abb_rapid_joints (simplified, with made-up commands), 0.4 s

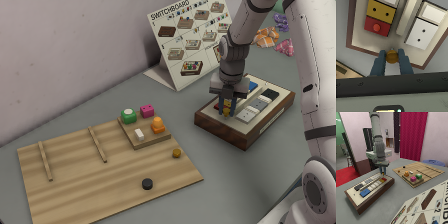R joints 29 40 108 0 31 -151, 508 -251 89, 0 0 -100, -85 -52 0, 24. Torso joints 554. Base. Camera -36 465 788, 59 -51 -62, -66 -75 -1
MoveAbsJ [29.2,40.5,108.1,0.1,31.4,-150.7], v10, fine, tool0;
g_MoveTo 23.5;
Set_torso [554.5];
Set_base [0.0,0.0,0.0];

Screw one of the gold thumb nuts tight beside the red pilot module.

MoveAbsJ [29.2,41.2,108.4,-0.1,30.1,-150.4], v20, fine, tool0;
g_MoveTo 10.6;
Set_base [-0.2,0.0,0.0];
